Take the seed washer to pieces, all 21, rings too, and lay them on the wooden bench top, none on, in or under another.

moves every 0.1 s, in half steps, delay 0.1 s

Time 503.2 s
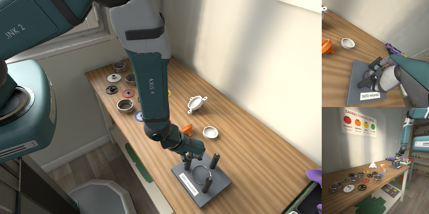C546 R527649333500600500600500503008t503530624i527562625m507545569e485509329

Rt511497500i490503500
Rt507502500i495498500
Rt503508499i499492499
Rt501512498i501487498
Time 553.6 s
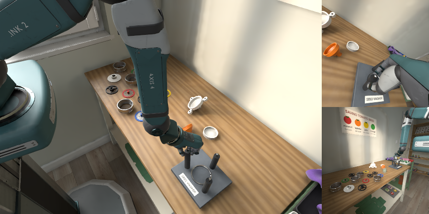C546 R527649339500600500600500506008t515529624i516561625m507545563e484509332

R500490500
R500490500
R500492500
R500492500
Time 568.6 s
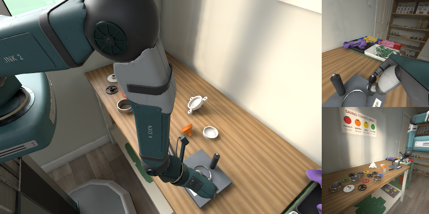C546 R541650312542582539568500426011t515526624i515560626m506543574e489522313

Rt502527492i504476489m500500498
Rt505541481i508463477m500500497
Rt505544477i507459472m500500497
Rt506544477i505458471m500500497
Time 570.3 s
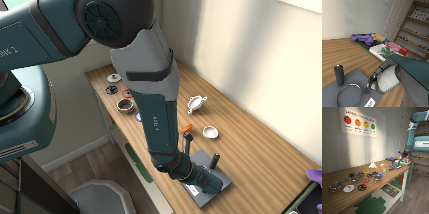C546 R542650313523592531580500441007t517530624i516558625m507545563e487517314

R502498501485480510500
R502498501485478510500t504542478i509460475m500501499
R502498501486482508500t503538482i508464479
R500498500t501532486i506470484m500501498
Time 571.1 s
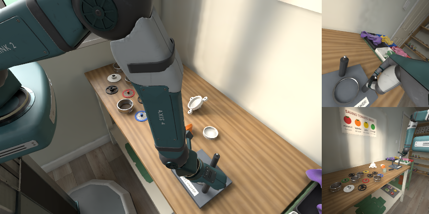C546 R542650313510597521590500457008t519529624i517558625m507546561e486515315

Rt499532486i502469483
Rt500536483i504466480
Rt502540480i507462477
R499498497496496503500t502537482i507465480
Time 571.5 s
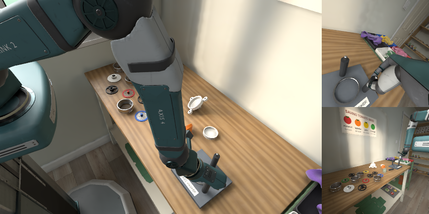C546 R542650313510597521590500457006t518530624i517558625m507545562e486515315

R498498499491488504500t501531487i505471485
R500500500488482505500t500525491i504477490
R500500500485480506500t498521493i503480492
R499500502485478506500t497519494i503483493
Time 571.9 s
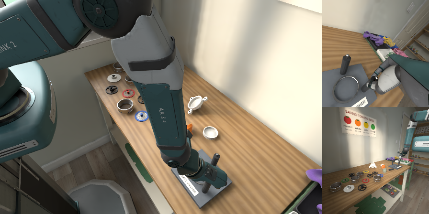C546 R542650313507598516593500463006t518530624i516558625m507545562e486514315

R500500500484478505500t497517495i503484494
R500500500484478505500t496515495i503485494
R501500503484476505500i503486495
R501500503486480504500t493514496i502487495
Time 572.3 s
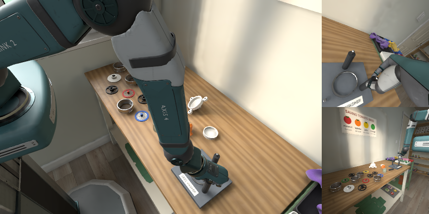C546 R542650313502600506598500478007t520530624i516558625m507545562e486514316

R500500500t493513496
Rt493512496
Rt493512496
hold
Rt500504499i501496499m500500501
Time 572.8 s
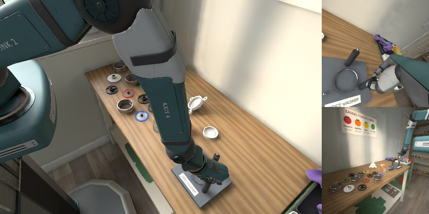C546 R542650314500600501599500487006t520530624i516558625m507545562e486514317

Rt501496500i500504500m500500502
Ri499505500m500500503
hold
Rm500499502
Rt500499500m500499502
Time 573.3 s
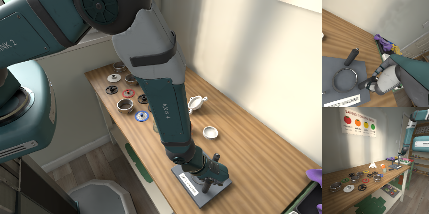C546 R542650313500600500599500486012t521526624i515563625m507545565e486514317

Rt499500500i500499500
Rt499504499i500495499m500500502
Rt499509499i501490498
Rt499512498i502488497
Rt497511498i502489497
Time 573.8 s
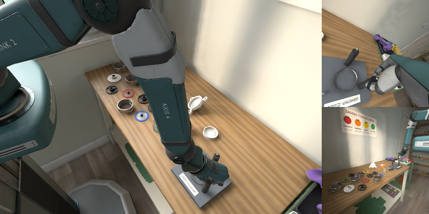C546 R542650313500600500599500487008t520528624i516560625m507544568e486514317

hold
Rt496510497i503490497
Rt496511497i504489497m500500501
Rt495512498i504489497
Rt494512498i503489497
Rt494513498i503489497
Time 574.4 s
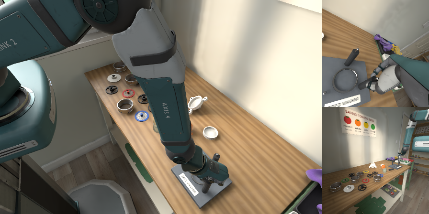C546 R542650314500600500599500487007t519529624i520558625m507544568e486514317

Rt494513497
Rt494513497
Rt490503499i502501500
Rt488500499i504504500
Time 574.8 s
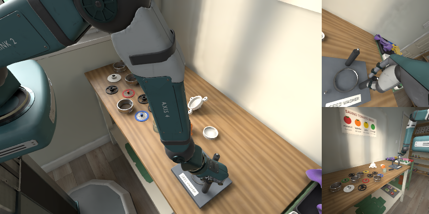C546 R541650314499600501599501487003t517531625i525553625m507544569e486513317

Ri504505500
Rt497499498i501505500
Rt505497499i494506500
Rt511497499i489505500
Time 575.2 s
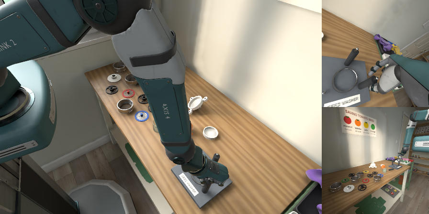C546 R542650313500600501599500486008t506528624i529558625m507544569e486514317

Rt513498500i489503500
Rt509502500i493498500
Rt504508499i498493499
Rt500512498i500488498
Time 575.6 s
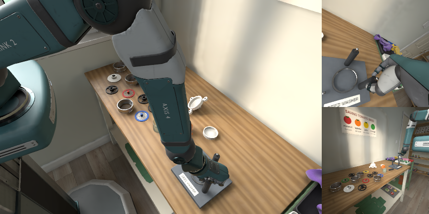C546 R542650313500600500599500487013t519526624i517563625m507544569e486514317

Rt498512498i502489498
Rt497511498
Ri503490497
Rt496511497i503490496
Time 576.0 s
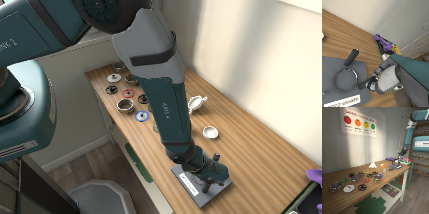C546 R542650313500600500599500487008t519529624i517559626m507544569e486514317

Rt495512497i503489496
Ri503490496
Rt495513498i503490497
Rt494513498i502489497
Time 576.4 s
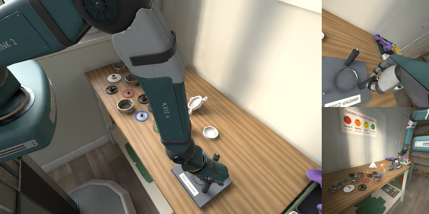C546 R542650314500600500599500487006t518529624i521557625m507544569e486514317

Rt494514497
Rt491504499i503500500
Rt490502499i504503500
Rt488500499i504505501
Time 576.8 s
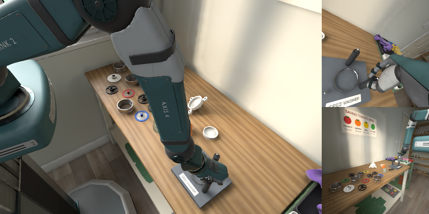C546 R541650314499600501599501487003t516530625i526554625m507544569e486513317

Rt494500498i501505500
Rt502498499i496505500
Rt510497500i491505500
Rt513497500i488504500
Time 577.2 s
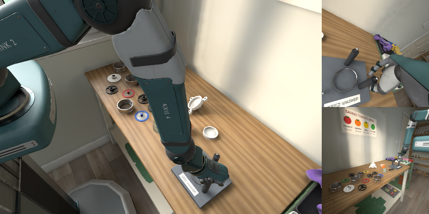C546 R542650313500600500599500486009t506528624i528559625m507544569e486514317

Rt511501500i491500500
Rt506505499i496495499
Rt502510498i500490498
Rt500513498i501488498
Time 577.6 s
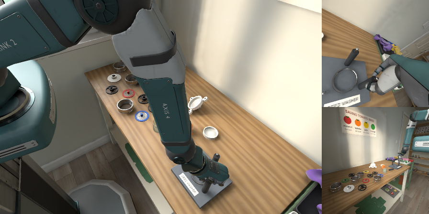C546 R542650313500600500599500487011t520527624i516561625m507544569e486514317

Rt498511498i502489498
Rt497511498
Rt496511497i503490496
Rt496512497i504490496
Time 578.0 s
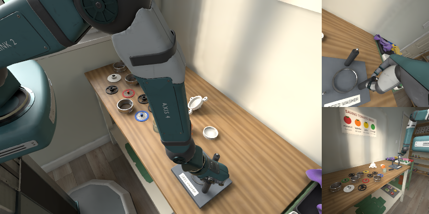C546 R542650313500600500599500487008t519528625i517559626m507544569e486514317

Rt495512497i504489496
Rt494513497i503489497
Rt494513497i502490497
Rt494514497i501490497
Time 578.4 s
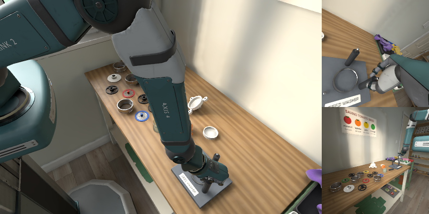C546 R542650314500600501599500487005t517530625i523556625m507544569e486514317

Ri500490497
Rt496509498i500494498
Rt492504499i502500500
Rt489500499i504505500
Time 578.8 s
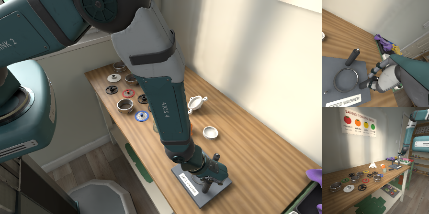C546 R541650314499600501599501487003t517531625i526553625m507544569e486513317

Rt490499499i503506500
Rt498498499i498507500
Rt507497499i492506500
Rt512498499i488504500
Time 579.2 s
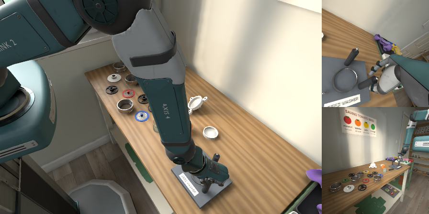C546 R542650313500600500599500486010t508527624i527560625m507544569e486514317

Rt499500500i501500500
Rt498502500i500501500m500500502
Rt500502500i495503500m499500505
Rm499500505
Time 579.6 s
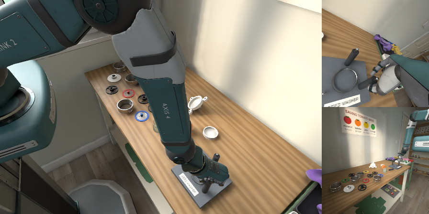C546 R542650313500600500599500487012t512526624i522563625m507544570e486514317

Rt504502500
R498500499t503502500
R498500499498498499500
R498500499t501502500
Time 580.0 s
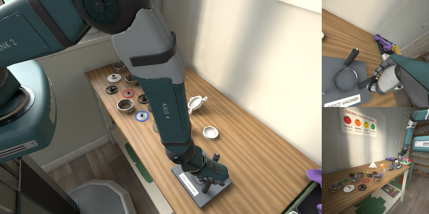C546 R542650313500600500599500487013t516527624i516566625m506544574e486514317

Rt501502500
Rt500502500
hold
Ri500497501
Rt499500500
Ri500495500
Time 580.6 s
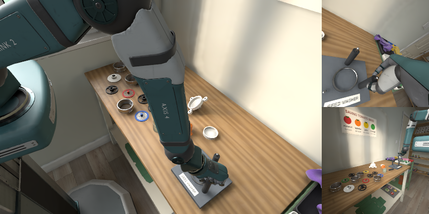C546 R541650313500600500599500487011t516528625i516565626m506544574e486514317

Ri500493500
Ri500494500
Rt500505499i501496499
Rt500511498i501493497m500500498
Rt501515496i502488495m500500497
Ri502487495
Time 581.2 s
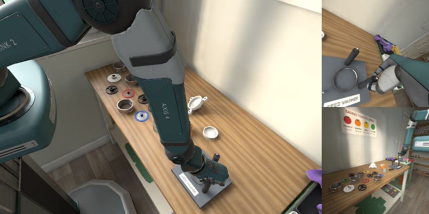C546 R542650313500600500599500487008t516529625i515560626m506544572e486514317

Rt501515496i503486495m500500497
Ri502486495m500500497
Rm500500497
Rm500500497
hold
Rm500500497
hold
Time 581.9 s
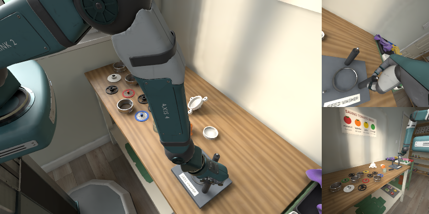C546 R542650313500600500599500487008t516529625i515560625m506544567e486514317

Rm500500497
hold
Rm500501497
hold
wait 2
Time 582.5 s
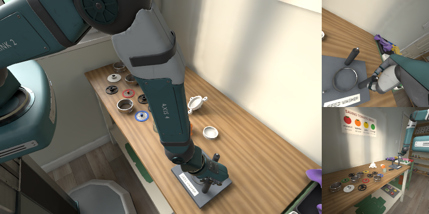C546 R542650313500600500599500487008t516529625i515560625m506546562e486514317

hold
Rt501511497i502490497m500500501
Rt500498500i500502500m500500502
Rt500495500i500505500m500500503
hold
Rt501498500m500500502
Ri499501500m500499502
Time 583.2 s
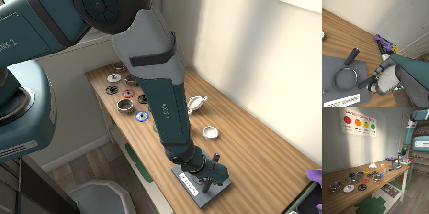C546 R542650313500600500599500487015t516525625i516565625m506546565e486514317

hold
Rt501504499i500495499
Rt501511498i502488498m500500501
Rt501517496i503483496
Rt497515497i503484496
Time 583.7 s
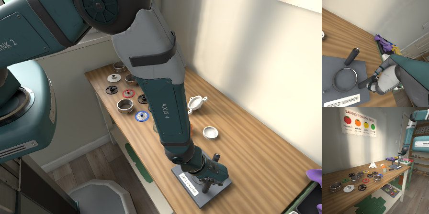C546 R542650313500600500599500487009t517529624i516561625m506544567e486514317

Rm500500501
Rt496515496i502485495
Rt497516496i503484494
Rt496517496
Rt496518496i504483494
Rt495519496
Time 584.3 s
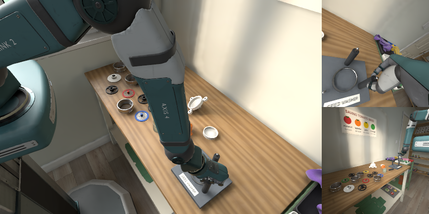C546 R542650313500600500599500487008t516529625i519560626m506544568e486513317

Ri501483494m500500501
Rt496519496i498483494
Rt489504499i502498500
Rt487501499i503502501
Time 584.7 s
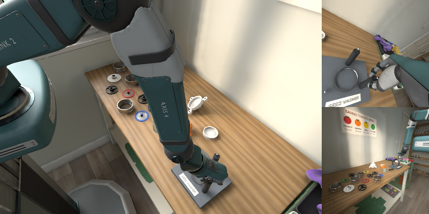C546 R541650314500600500599500487003t514532626i526555625m506544569e486513317

Rt487501498i504503500
Rt496499499i501504500
Rt505495500i495507500
Rt512493500i489507500
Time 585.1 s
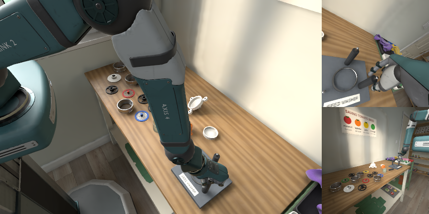C546 R542650313500600500599500487004t501532625i529558626m506544569e486514317

Rt514494500i487505500
Rt510499499i492500499
Rt505507498i497492498
Rt502515497i502485497
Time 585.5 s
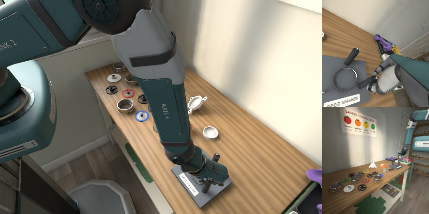C546 R542650313500600500599500487014t515526625i516564626m506544569e486514317

Rt501517496i503484496
Rt497515497i502485496
Rt497515496i502485495
Rt497516496i503484494
Rt497517496i504484494
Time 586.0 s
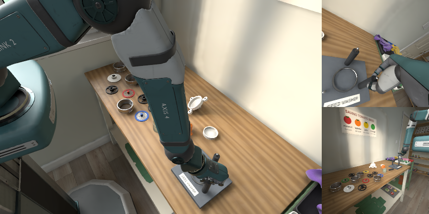C546 R542650313500600500599500487008t515529625i516560626m506545569e486513317

Ri504484494
Rt496518496i503483494
Rt496519496
Ri500483495
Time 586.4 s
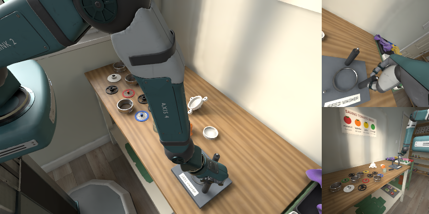C546 R541650313500600500599500487006t515530625i522559626m506545569e486513317

Rt497519496
Rt496512498i500489497
Rt490505498i502497498
Rt487501498i505503499
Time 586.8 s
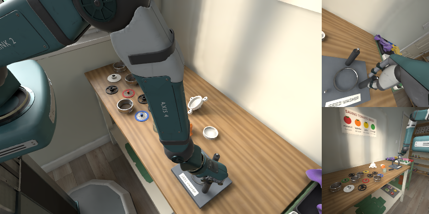C546 R541650314500600500599500487004t512531626i527555626m506545569e486513317

Rt489500498i503504500
Rt499496499i497507501
Rt509494500i491507501
Rt513494500i488506500
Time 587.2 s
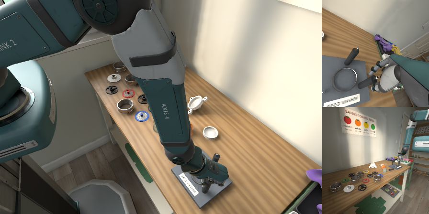C546 R542650313500600500599500487008t504530625i527561626m506545569e486514317

Rt499501500i501500500
Rt500501500i499501500m500499503
Rt504500500i496503500m500499505
hold
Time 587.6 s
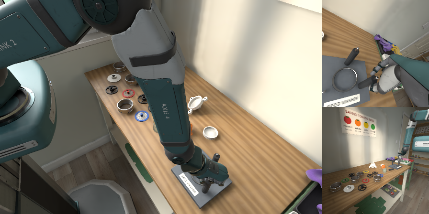C546 R542650313500600500599500487011t509528625i522564626m506544571e486514317

Rt505499499
Ri498501499
hold
R499500502i499500500
hold
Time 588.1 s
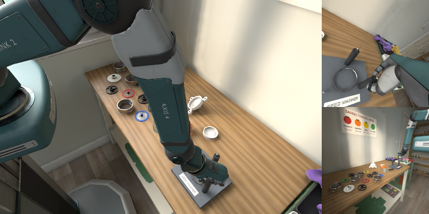C546 R542650313500600500599500487014t515526624i516567625m506544574e486514317

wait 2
Rt500502501i500496500
Rt500504501i500494500
Rt500504500i500494500
Rt500506500i501494500
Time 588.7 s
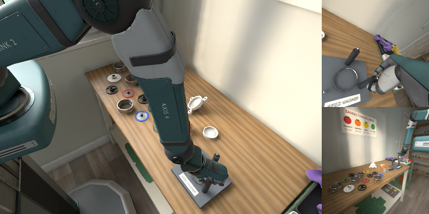C546 R541650313500600500599500487011t515528625i515564626m506544574e486514317

Rt500506498i501494498
Rt502526490i504475489m500500498
Rt505542478i508460476m500500497
R500498500t507548472i507456470m500500497
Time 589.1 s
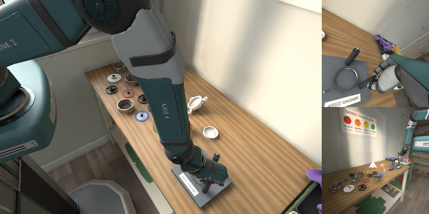C546 R541650313500600500599500487005t516531624i521559625m506544573e486514317

Rt507546473i504458471m500500497
Rt509547471i508457469m500500497
Rm500500497
Rm500500497
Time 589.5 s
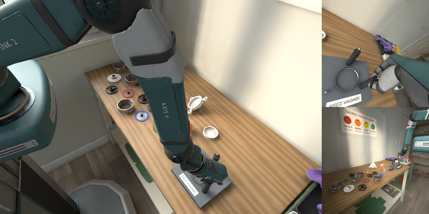C546 R541650314500600500599500488004t513532624i517559625m506544569e486514317

R502498496496494500500
R502498496488484500500t511546472i509456470m500500497
R501498498484478500500
R503498499482476499500m500500497
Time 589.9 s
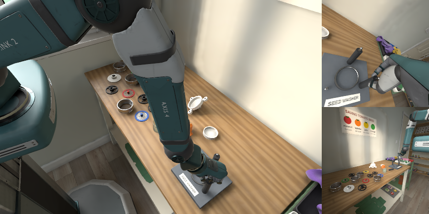C546 R541650314500600495600500495004t514533624i517560625m506544566e486514317

R503498499487482500500
R502498496
Ri510456470m500501499
hold
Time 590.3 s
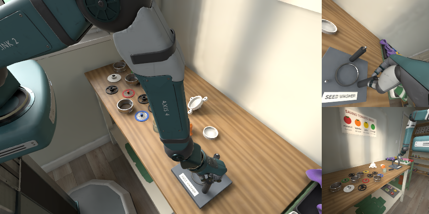C546 R541650314501599488600500505004t516533624i516560625m506544563e486514318

hold
R500500500500500500500
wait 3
Rt506535483i507466482
Rt502511497i502489497
Rt500499500i500501500
Rt500497500i500503500
